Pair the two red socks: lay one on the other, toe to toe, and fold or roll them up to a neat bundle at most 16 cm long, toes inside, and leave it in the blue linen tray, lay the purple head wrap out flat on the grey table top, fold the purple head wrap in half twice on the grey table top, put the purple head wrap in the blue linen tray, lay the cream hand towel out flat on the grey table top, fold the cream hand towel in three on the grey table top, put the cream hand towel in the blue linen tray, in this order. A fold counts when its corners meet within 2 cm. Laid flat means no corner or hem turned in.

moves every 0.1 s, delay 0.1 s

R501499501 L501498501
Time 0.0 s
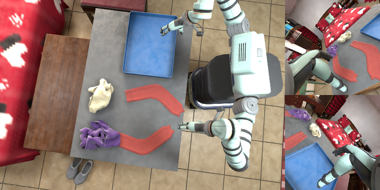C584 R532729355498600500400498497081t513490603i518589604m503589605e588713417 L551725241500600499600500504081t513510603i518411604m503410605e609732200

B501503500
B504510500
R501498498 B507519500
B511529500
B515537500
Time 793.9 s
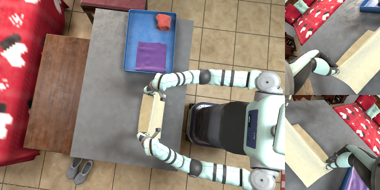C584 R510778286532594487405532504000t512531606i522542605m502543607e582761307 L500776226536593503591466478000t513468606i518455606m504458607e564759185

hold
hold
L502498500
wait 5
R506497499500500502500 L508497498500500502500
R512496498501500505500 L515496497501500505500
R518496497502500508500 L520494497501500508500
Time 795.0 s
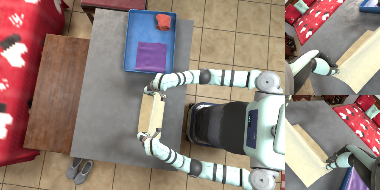C584 R511778286530594487405531504000t512531606i522542605m502543607e582762308 L501776226534594503592467478000t513468606i518455606m504458607e565761185

R522495497502500509500 L524493497501500510500
R523494497501500509500 L525493497502500510500
R522494497501500510500 L524494497502501510500
R522495497501500510500e514520503 L522495497501501510500
R521495497501500509500 L520495497501500509500
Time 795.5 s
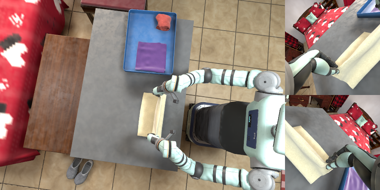C584 R520776285512599490401513505000t512532606i522542605m502543607e590774312 L513773225516599506596486477000t513468606i518455606m504457607e572774178

R520495497502500510500 L520496497501500509500
R521496497502500510500 L520496497502500510500
R520498497501500509500 L520497497502500510500
R518499497501500508500 L518498497501500508500
R513499498501500506500 L513499498500500506500
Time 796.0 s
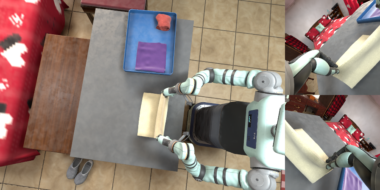C584 R530774283493599493400493505000t512532606i522542605m502543607e599784314 L523771223496600509597506477000t513468606i518455606m504457607e579783173

R508499499501500504500 L509499499500500504500
R504499499
L502498500
hold
R502498500
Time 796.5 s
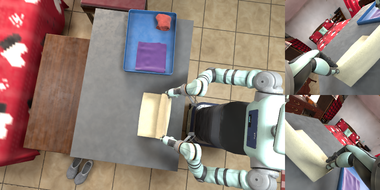C584 R534774283486599494401486505000t512532606i522542605m502543607e602787315 L526771223490599509597512477000t513468606i518455606m504457607e581786171

hold
hold
hold
hold
hold
